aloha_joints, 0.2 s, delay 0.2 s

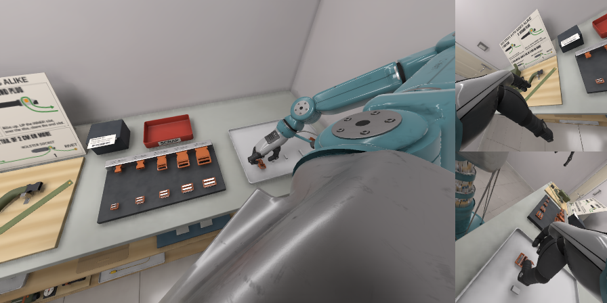R joints 58 111 -96 126 127 -27 -80, 238 -393 40, 0 0 -100, 55 84 0, 22, tips 16 21 106, 17 72 107, 6 43 74. L joints 52 36 -24 129 41 -116 44, 462 226 227, 0 0 -100, -100 0 0, 96, tips 15 12 123, 21 -106 124, 4 -106 125. Torso joints 327. Base. Head -49 52. Camera 111 -57 526, 41 -47 -78, -75 -66 0
[0.913, 0.629, -0.418, 2.253, 0.719, -2.017, 0.767, 1.00, 0.015, 0.012, 0.123, 0.021, -0.106, 0.124, 0.004, -0.106, 0.125, 1.013, 1.944, -1.676, 2.199, 2.214, -0.474, -1.401, 0.23, 0.016, 0.021, 0.106, 0.017, 0.072, 0.107, 0.006, 0.043, 0.074, 0.327, 0.000, 0.000, 0.000, -0.850, 0.899]

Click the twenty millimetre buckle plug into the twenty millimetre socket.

[0.913, 0.629, -0.418, 2.253, 0.719, -2.016, 0.767, 1.00, 0.015, 0.012, 0.123, 0.021, -0.106, 0.124, 0.004, -0.106, 0.125, 1.012, 1.929, -1.690, 2.190, 2.213, -0.459, -1.409, 0.23, 0.016, 0.020, 0.107, 0.016, 0.073, 0.107, 0.006, 0.043, 0.074, 0.327, 0.000, 0.000, 0.000, -0.850, 0.899]
